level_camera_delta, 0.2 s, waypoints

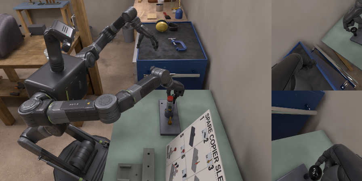R 177 724 807, 1 100 1, 90 -1 44, 20, tips 16 24 124, 14 73 125, 7 45 69, -10 42 62, -22 40 57. L 39 558 1093, 0 100 0, -95 0 30, 96, tips 15 12 123, 21 -106 124, 4 -106 125, -13 -107 122, -28 -104 102. Base. Camera 1617, -4 64 77, 100 6 0

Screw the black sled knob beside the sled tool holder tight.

R500500500500500500498t485503500i513497500m500500499r500500499l500500500 L500500499500500500500 B500499500
